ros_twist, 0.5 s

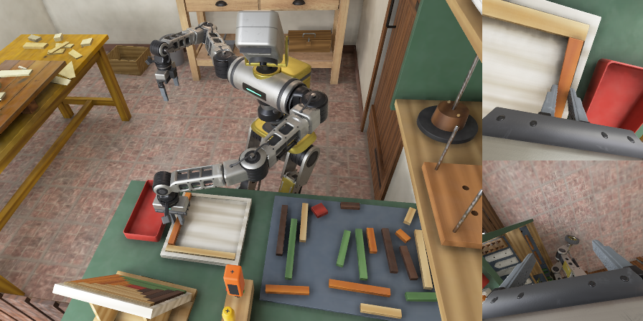R 199 -452 175, 0 0 -100, -87 -50 0, 110. L 573 47 46, -1 0 -100, 58 -82 0, 21. Base. Camera 828 750 1049, -44 -53 -72, -71 70 -8

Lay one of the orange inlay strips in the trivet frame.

right_twist: {linear: {x: 0.000, y: 0.000, z: 0.000}, angular: {x: 0.00, y: 0.00, z: 0.00}}
right_gripper: {position: 0.110}
left_twist: {linear: {x: 0.006, y: 0.004, z: 0.000}, angular: {x: 0.00, y: 0.00, z: 0.00}}
left_gripper: {position: 0.012}
cmd_vel: {linear: {x: 0.000, y: 0.000}, angular: {z: 0.000}}
